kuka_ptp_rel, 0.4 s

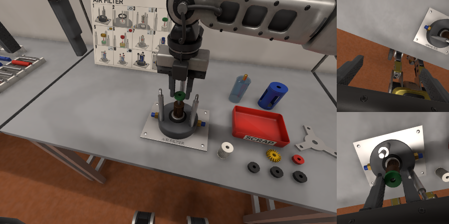R joints 96 15 -88 94 -84 94 -93, 416 -1 149, 0 0 -100, -14 -99 0, 32. L joints -15 134 43 113 -44 89 -134, 331 229 314, 0 0 -100, 0 -100 0, 110. Torso joints 403. Base. Head 5 50. Camera 117 7 422, 64 6 -77, 9 -100 0

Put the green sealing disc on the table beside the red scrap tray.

R: PTP_REL {A1 0.61, A2 -0.02, A3 -0.33, A4 -0.12, A5 0.58, A6 -0.20, A7 -0.10}
R: GRIP(24.9)
L: PTP_REL {A1 -0.20, A2 -0.13, A3 -0.19, A4 0.43, A5 -0.30, A6 -0.47, A7 0.14}
SET_torso({t1 3.1})
